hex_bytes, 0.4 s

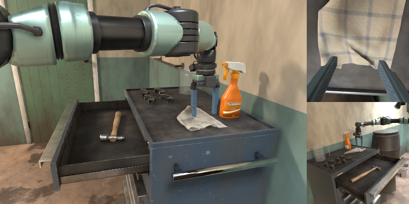R 187 244 660, 5 100 -3, 96 -4 26, 69. Camera 405, 0 30 95, 100 -2 0

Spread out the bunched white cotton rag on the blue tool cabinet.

7EB87B80578276F4A0432
